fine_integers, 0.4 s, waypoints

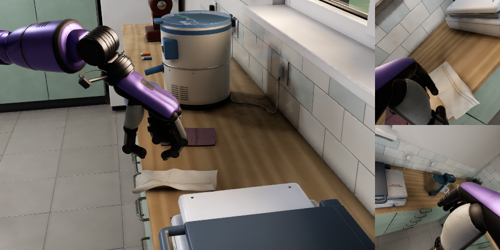R 657 94 1326, 0 0 -100, 100 0 0, 168, tips 26 -19 216, 37 182 218, 7 183 219, -22 184 213, -49 181 180. L 315 834 929, -6 -4 -100, -86 -51 7, 20, tips 29 -49 195, 29 -115 198, 11 -76 130, -17 -70 116, -37 -68 104. Camera 1119 -78 1556, -55 73 -40, 81 59 -3
65702,9422,132599,22210,22212,10,16800,2618,-1851,21619,3687,18235,21831,695,18311,21929,-2192,18381,21281,-4909,18074,18002,31479,83423,92937,26799,-15215,-460,1997,2895,-4940,19514,2911,-11489,19776,1117,-7624,12966,-1739,-7024,11580,-3706,-6799,10412

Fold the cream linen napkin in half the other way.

65651,9338,132630,22210,22205,9,16800,2613,-1849,21619,3689,18233,21832,691,18310,21930,-2195,18379,21282,-4910,18071,18004,31971,83928,89433,26364,-17869,433,1504,2945,-5317,19464,2970,-11114,19682,1089,-7676,12934,-1743,-7029,11470,-3686,-6881,10351
